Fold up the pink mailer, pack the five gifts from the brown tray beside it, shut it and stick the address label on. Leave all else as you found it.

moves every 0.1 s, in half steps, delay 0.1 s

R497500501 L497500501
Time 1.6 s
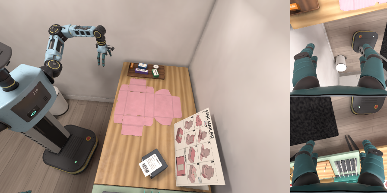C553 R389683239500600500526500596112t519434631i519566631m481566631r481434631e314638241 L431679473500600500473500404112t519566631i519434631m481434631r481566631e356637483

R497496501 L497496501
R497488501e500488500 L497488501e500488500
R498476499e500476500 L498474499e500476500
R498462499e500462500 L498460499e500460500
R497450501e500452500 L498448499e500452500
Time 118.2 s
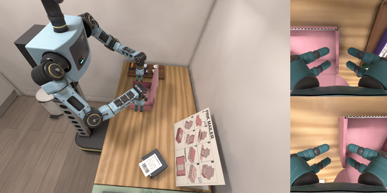C553 R501715388501598519506481598036t519474610i519526611m481526610r481474610e440665335 L499714456501600500506500600036t519526610i519474611m481474611r481526610e440664504

R456470383533500498500 L453484502
R458470384533500498500
R462474389532500500500
R472480420522498500500
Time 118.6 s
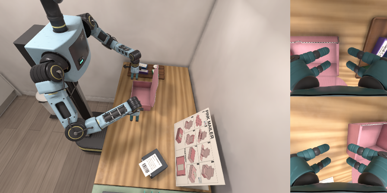C553 R495710370503593537506463593037t519474611i519526611m481526610r481474611e426663318 L491711457501600500506500600036t519526610i519474611m481474611r481526610e435664508

hold
R491494484504498501500
hold
R497500501
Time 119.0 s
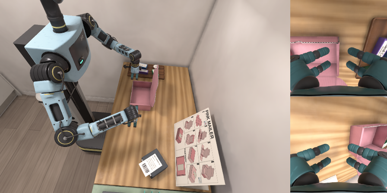C553 R492708362503590544505456590037t519474611i519526611m481526610r481474611e419660311 L491711457500600500506500600036t519526610i519474611m481474611r481526610e435664508

hold
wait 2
R494500498 L498500499
hold
L498500499
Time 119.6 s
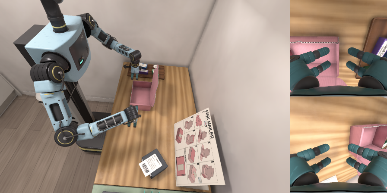C553 R492708362502590544505456590037t519474611i519526611m481526610r481474611e419660311 L491711456500600500506500600036t519526610i519474611m481474611r481526610e435664508

hold
R498500499 L497500501
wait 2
Lt500501501i500499501m500499501r500501501
Lt500507509i500493509m500493509r500507509
Lt500520518i500480518m500480518r500521518
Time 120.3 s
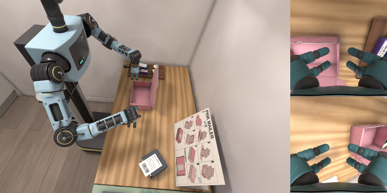C553 R492708362502590544505456590037t519474611i519526611m481526610r481474611e419660310 L491711456500600500506500600037t519526611i519473611m481473611r481526610e435664508

Lt500532519i500468519m500468519r500533519
Lt500531511i500472513m500472513r500529513
Li500478504m500478504r500522504
Lt500509500
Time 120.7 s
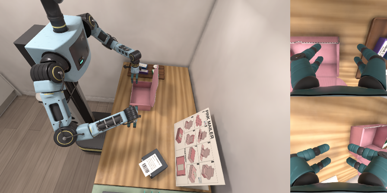C553 R492708362502590544505456590037t519474611i519526611m481526610r481474611e419660310 L491711456500600500506500600096t519557631i519446631m481446631r481555631e435664508

hold
Lt500501500r500502500
R497496501 L497496501i500499500m500499500
R497486501e501484498 L497486501e497492493
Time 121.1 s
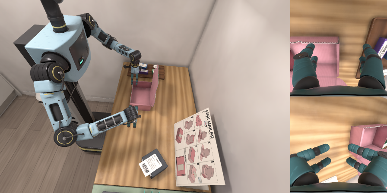C553 R492708362502590544505456590037t519474611i519526611m481526610r481474611e419660310 L491711456500600500506500600112t519566631i519434631m481434631r481566631e435664508

R497468501e501466498 L497470501e497474493
R497450501e501450498 L498452499e499456494
R497438501e503444499 L499438502e504444498
R497436501e503442499 L499434502e506442499
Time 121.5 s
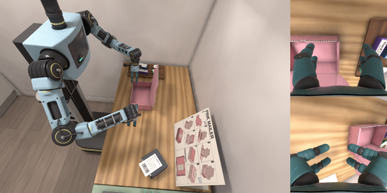C553 R491701362502590544505456590037t519474611i519526611m481526610r481474611e419653310 L491704456500600500506500600112t519566631i519434631m481434631r481566631e435659507

R499442502e502444501 L499440502e503444499
R499456502e501450503 L497456501e499450497
hold
hold
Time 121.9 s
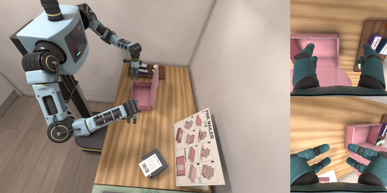C553 R492694362502590544505456590037t519474611i519526611m481526610r481474611e419646310 L491697456500600500506500600112t519566631i519434631m481434631r481566631e435652507

hold
hold
B500500498
B502500490
B504501476
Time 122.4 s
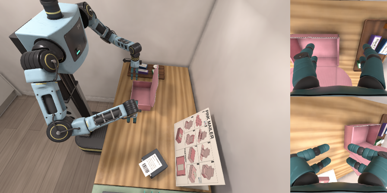C553 R491693362502590544506456590037t519474611i519526611m481526610r481474611e418645310 L491696456500600500506500600112t519566631i519434631m481434631r481566631e436650507

B506501460
B508502446
B510502435
B512502428
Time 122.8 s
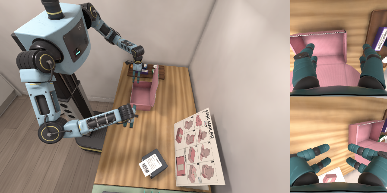C553 R488693352507590543515456589037t519474611i519526611m481526610r481474611e410645308 L497696446500600500516500599112t519566631i519434631m481434631r481566631e446650502

B512501424
B512502424
B511502428
B510502435
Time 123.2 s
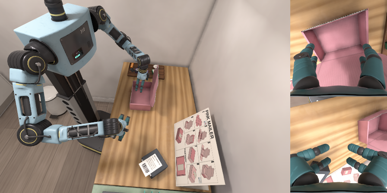C553 R477693333516590541533456584037t519474611i519526611m481526610r481474611e392645306 L506696423500600500537500593112t519566631i519434631m481434631r481566631e468650489

B509501446
B507501460
B504501475
hold
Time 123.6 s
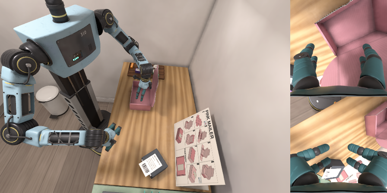C553 R467693320522590538546456577037t519474611i519526611m481526610r481474611e378645307 L509696404500600500551500586112t519566631i519434631m481434631r481566631e482650475

R498498503
hold
hold
hold
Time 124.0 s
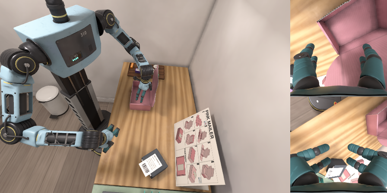C553 R465693319523590537547456577037t519474611i519526611m481526610r481474611e377645307 L509696402500600500552500585112t519566631i519434631m481434631r481566631e484650474

hold
Le482514490
Le460532477
Le437546462
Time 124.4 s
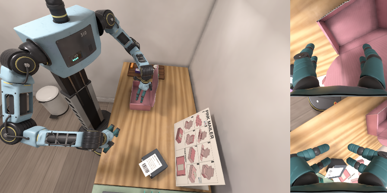C553 R465693319523590538547456577037t519474611i519526611m481526610r481474611e377645307 L510696402500600500552500585112t519566631i519434631m481434631r481566631e483650474

Le426550452
Le423546445
Le441532455
hold
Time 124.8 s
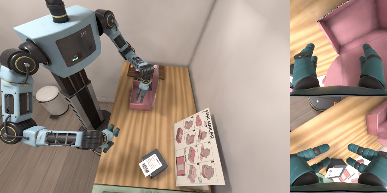C553 R465693319523590537547456577037t519474611i519526611m481526610r481474611e377645307 L510696402500600499553501585112t519566631i519434631m481434631r481566631e472658467

hold
hold
hold
hold
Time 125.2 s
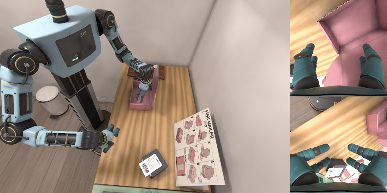C553 R465693319523590537547456577037t519474611i519526611m481526610r481474611e377645307 L510696402500600500552500585112t519566631i519434631m481434631r481566631e468660464

L499500509t500499500i500502500m500502500r500499500
L496504548500496500500t500488500i500512500m500513500r500487500
L496510594500490500500i500512500
L496514633500486500500t500489500i500512500m500512500r500488500e451488600
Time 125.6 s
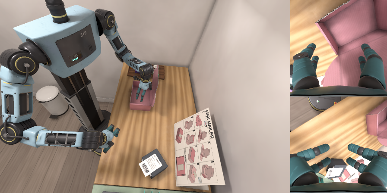C553 R465693319523590538547456577037t519474611i519526611m481526610r481474611e377645307 L509696406500600500551500586103t519559632i519440631m481440631r481560631e468660465

L495520649500484500500t500489500i500511500m500511500r500489500e441480608
L496522652500484500500t500489500i500511500m500512500r500488500e436472604
L496524652501484498500t500489500i500511500m500512500r500488500e434464598
L497524650503484499500t500489500i500511500m500511500r500489500e430458588
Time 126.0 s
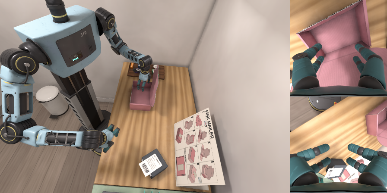C553 R465693319523590538547456577037t519474611i519526611m481526610r481474611e377645307 L509700429500600499544501590076t519546631i519453631m481454631r481546631e458657483

L496524652503484499500t500489500i500511500m500511500r500489500e431456576
L496524652502484501500t500498500i500504500m500504500r500496500e432456565
L495524654502484501500t500490499i500516498m500516498r500484498e434458554
L496524652503484499500t500497499i500504499m500504499r500496499e437460542
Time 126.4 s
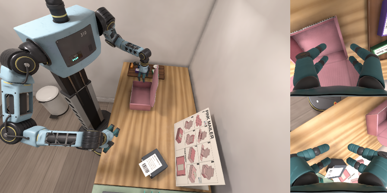C553 R465693319523590538547456577037t519474611i519526611m481526610r481474611e377645307 L508704457500600499534501594055t519535631i519465631m481466631r481534631e443648499

L496524652503484499500t500488498i500515497m500515497r500485497
L496524652503484499500t500502500i500497500m500496500r500504500
L496524652503484499500m500495501r500505501
L496524652503484499500
